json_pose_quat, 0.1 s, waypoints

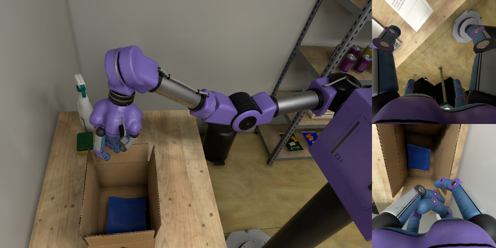R 813 -162 321, 21 14 -97, 73 -68 6, 0, tips 0 23 145, 14 0 179, 0 -25 101, -29 0 183. L 444 406 299, 0 0 -100, 0 -100 0, 195, tips 0 110 179, 110 0 179, 0 -110 179, -110 0 179. Camera 781 300 940, -24 -64 -73, -97 21 13
{"right": {"position": [0.813, -0.162, 0.321], "rotation": [0.022, -0.908, -0.401, -0.123], "gripper": 0.000, "thumb": [0.000, 0.023, 0.145], "index": [0.014, 0.000, 0.179], "middle": [0.000, -0.025, 0.101], "ring": [-0.029, 0.000, 0.183]}, "left": {"position": [0.444, 0.406, 0.299], "rotation": [0.001, 1.000, 0.000, 0.001], "gripper": 0.195, "thumb": [0.000, 0.110, 0.179], "index": [0.110, 0.000, 0.179], "middle": [0.000, -0.110, 0.179], "ring": [-0.110, 0.000, 0.179]}}

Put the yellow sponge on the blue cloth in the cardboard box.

{"right": {"position": [0.836, -0.231, 0.305], "rotation": [-0.012, -0.887, -0.425, -0.178], "gripper": 0.001, "thumb": [0.000, 0.028, 0.139], "middle": [0.000, -0.025, 0.110], "ring": [-0.014, 0.000, 0.179]}, "left": {"rotation": [0.000, 1.000, 0.000, 0.000]}}
